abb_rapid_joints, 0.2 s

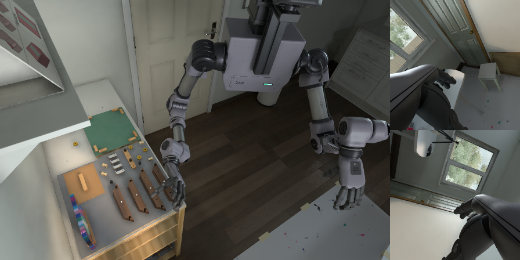R joints -17 17 111 -30 -4 -23, 502 -357 311, 82 -52 -22, 57 77 28, 96, tips 15 -12 123, 26 105 124, 5 106 125, -16 106 122, -40 102 103. L joints 35 16 118 -162 115 -172, 520 209 436, 0 0 -100, -100 0 0, 96, tips 15 12 123, 26 -105 124, 5 -106 125, -16 -106 122, -40 -102 103. Torso joints 709. Base. Camera 911 -323 1142, -67 8 -73, 3 100 8
T_ROB_R: MoveAbsJ [-17.2,16.7,110.7,-30.0,-4.3,-23.0], vmax, fine, tool0;
T_ROB_R: g_MoveTo 96.0;
T_ROB_R: Set_thumb [15.1,-12.0,123.1];
T_ROB_R: Set_index [25.9,105.5,124.4];
T_ROB_R: Set_middle [5.0,106.3,125.3];
T_ROB_R: Set_ring [-16.1,106.3,121.7];
T_ROB_R: Set_little [-39.7,102.1,103.1];
T_ROB_L: MoveAbsJ [35.0,16.3,118.3,-161.9,115.1,-171.5], vmax, fine, tool0;
T_ROB_L: g_MoveTo 96.0;
T_ROB_L: Set_thumb [15.0,12.0,123.1];
T_ROB_L: Set_index [25.9,-105.4,124.4];
T_ROB_L: Set_middle [5.0,-106.2,125.3];
T_ROB_L: Set_ring [-16.1,-106.3,121.7];
T_ROB_L: Set_little [-39.7,-102.0,103.2];
Set_torso [709.4];
Set_base [0.0,0.0,0.0];

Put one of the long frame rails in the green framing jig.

T_ROB_R: MoveAbsJ [-18.5,15.8,111.6,-9.9,-16.7,-27.5], vmax, fine, tool0;
T_ROB_R: Set_thumb [15.0,-11.9,123.1];
T_ROB_R: Set_index [25.9,105.4,124.4];
T_ROB_R: Set_middle [5.0,106.2,125.3];
T_ROB_R: Set_ring [-16.1,106.2,121.8];
T_ROB_R: Set_little [-39.7,102.0,103.2];
T_ROB_L: MoveAbsJ [35.0,16.2,118.3,-162.1,115.1,-171.6], vmax, fine, tool0;
Set_base [0.0,0.1,0.0];
